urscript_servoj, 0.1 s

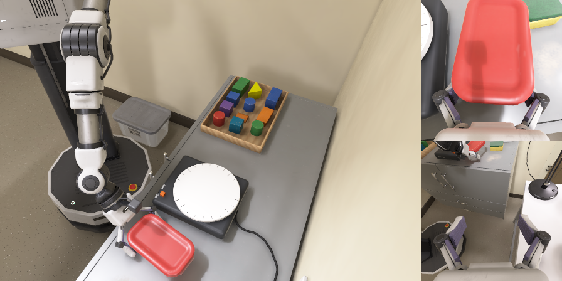R joints 112 34 79 58 -55 42, 635 -345 162, 36 75 -56, 89 -46 -6, 96. L joints 88 -15 52 96 34 -55, 758 184 16, 56 42 -71, 60 -80 0, 96. Torso joints 780. Camera 1115 200 784, -62 25 -74, 33 94 5
servoj([1.9486, 0.5881, 1.3770, 1.0192, -0.9554, 0.7314]) # right
rq_move(0) # right
servoj([1.5375, -0.2649, 0.9140, 1.6723, 0.5995, -0.9613]) # left
rq_move(0) # left
set_torso([0.780])

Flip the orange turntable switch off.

servoj([1.9487, 0.5892, 1.3774, 1.0187, -0.9557, 0.7307]) # right
servoj([1.6139, -0.2988, 1.0400, 1.6351, 0.5974, -0.8683]) # left
